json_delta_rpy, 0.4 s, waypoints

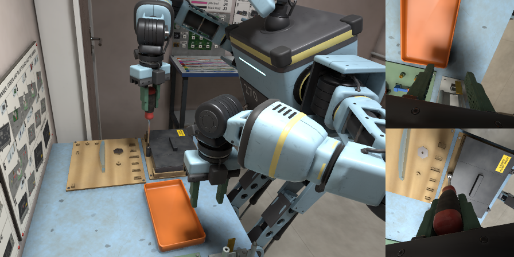R 465 -14 1041, 0 3 -100, -86 -50 -2, 29. L 392 320 960, 0 0 -100, -100 2 0, 50. Base. Camera 599 758 1399, -30 -82 -48, -95 29 9

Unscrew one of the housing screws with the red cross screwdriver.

{"right": {"position": {"x": 0.4, "y": -1.7, "z": -2.5}, "rotation": {"roll": 0.0, "pitch": 0.1, "yaw": 18.8}, "grip": 0.00}, "left": {"position": {"x": 0.1, "y": 0.0, "z": 0.0}}}
